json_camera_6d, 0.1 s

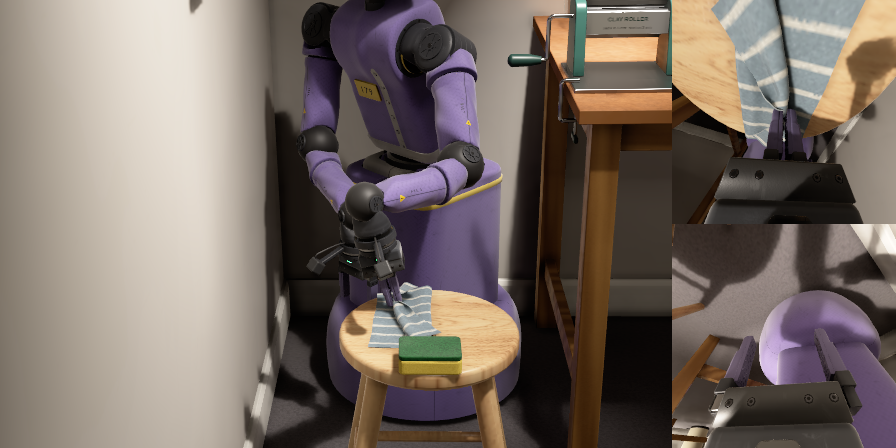R 44 143 2132, 3 92 40, -66 -28 70, 68. L 96 123 1807, 28 89 36, -96 23 17, 3. Camera 1302, -3 -92 -39
{"right": {"position": [0.044, 0.143, 2.132], "rotation": [-0.749, 0.287, -0.597, -0.662, -0.279, 0.696], "gripper": 0.068}, "left": {"position": [0.096, 0.123, 1.807], "rotation": [-0.072, 0.394, -0.916, -0.958, 0.229, 0.173], "gripper": 0.003}}

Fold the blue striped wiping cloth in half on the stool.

{"right": {"position": [0.044, 0.143, 2.132], "rotation": [-0.749, 0.285, -0.598, -0.662, -0.279, 0.696], "gripper": 0.068}, "left": {"position": [0.093, 0.124, 1.808], "rotation": [-0.072, 0.396, -0.916, -0.976, 0.161, 0.146], "gripper": 0.030}}
